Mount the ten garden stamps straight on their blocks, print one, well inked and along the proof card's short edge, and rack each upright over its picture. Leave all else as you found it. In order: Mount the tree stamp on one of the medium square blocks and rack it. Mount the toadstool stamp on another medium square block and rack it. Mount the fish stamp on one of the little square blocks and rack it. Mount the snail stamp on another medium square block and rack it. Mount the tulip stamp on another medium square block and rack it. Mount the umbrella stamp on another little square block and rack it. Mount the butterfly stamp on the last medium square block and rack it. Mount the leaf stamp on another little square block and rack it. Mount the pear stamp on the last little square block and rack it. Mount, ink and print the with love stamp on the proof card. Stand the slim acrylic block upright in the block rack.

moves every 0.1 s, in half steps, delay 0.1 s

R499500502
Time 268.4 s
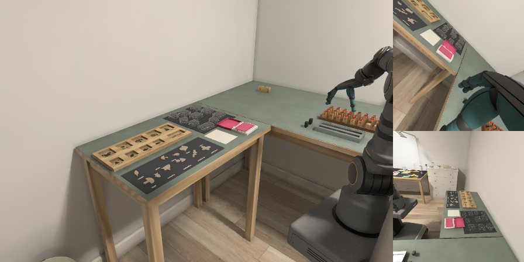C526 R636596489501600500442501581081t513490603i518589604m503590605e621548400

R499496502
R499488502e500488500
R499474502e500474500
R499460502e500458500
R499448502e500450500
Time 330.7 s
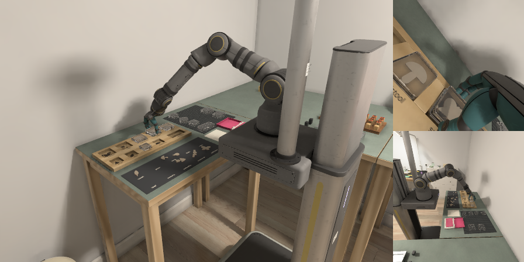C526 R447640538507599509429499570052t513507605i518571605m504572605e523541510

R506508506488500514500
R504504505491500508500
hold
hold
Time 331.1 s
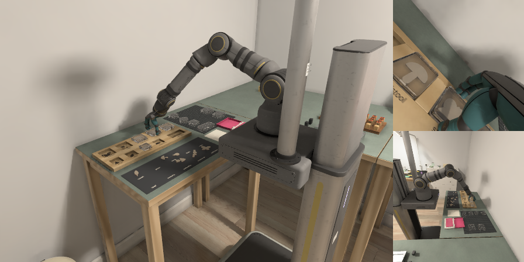C526 R447642538501600503429498570052t513507605i518571605m504572605e524541511

hold
Rt500509499i500494500m500497500
Rt500503500i500498500m500499500
Rt500499500i500501500m500501500
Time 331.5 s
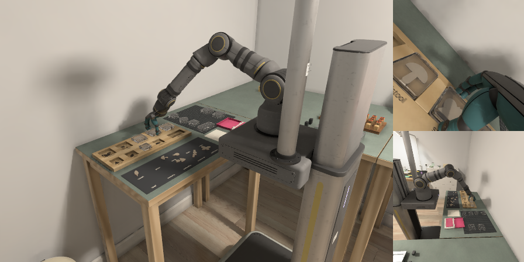C526 R447642538501600502429499570052t513507605i518571606m504572605e525542512

Rt500499500i500501500
Rt500498500i500502500m500502500
R502500501t500498500i500503500m500503500
Rt500496500i500504500m500504500
Rt500495500
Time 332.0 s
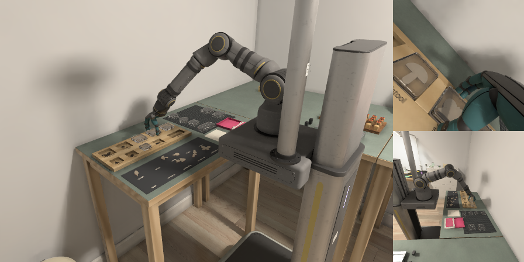C526 R447642538501600502429499570056t513505605i518574606m504574605e525542512

hold
Rt500496500m500501500
hold
hold
Re491496488
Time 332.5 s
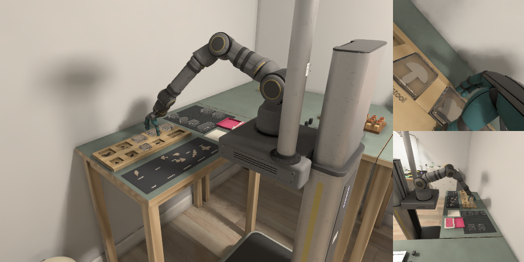C526 R447642538501600503429499570065t513499605i518577606m503577605e525542512

R501496503t500501500e487490479
R504484505
R512468511t500502500
R540460539i500501500
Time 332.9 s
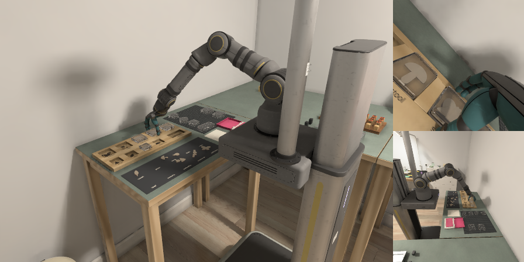C526 R447641539501600503429499570064t513500605i518577606m503577605e523540509

R572460572500498500500
R599472604e565464535
R616484620500498500500e568474542
R621494626e566484542
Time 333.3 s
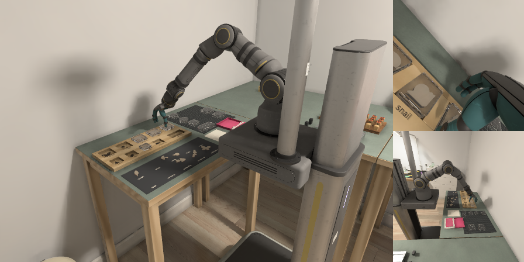C526 R458635550501600503428498570064t513501605i518577606m503577605e530534511

R621498626500498500500e556490535
R621502626e529496517
R620500627e512504511
R622498628501498498500e510512515
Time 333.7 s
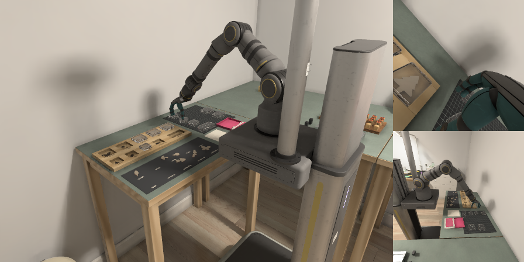C526 R477635570500600503428498569064t513501605i518577606m503577605e539532517

R624498629e518522529
R624496629501498498500e525532537
R622498628500498500500e530542545
R614502619e531552546
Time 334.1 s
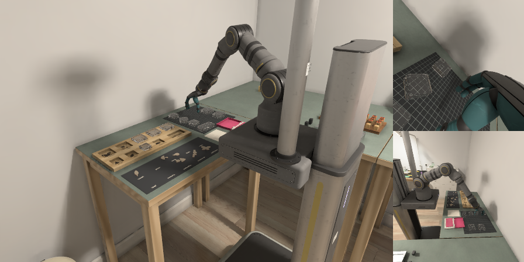C526 R497635591501600503427499568064t513501605i518577606m503577605e541535521

R601508605
R575518578
R549524551
R524520526
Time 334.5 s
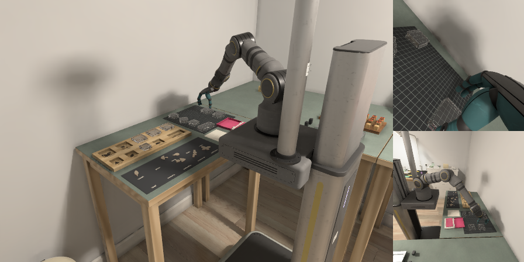C526 R512636607501600503426499568064t513501605i518577606m503577605e546543528

hold
hold
R499500502
hold
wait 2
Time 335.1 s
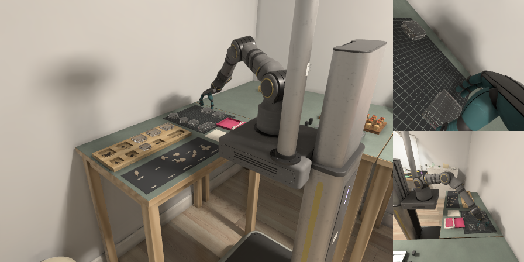C526 R514639609501600503427498568064t513501605i518577606m503577605e547547530

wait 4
R500510500
R500520500
R500526500
R499526502
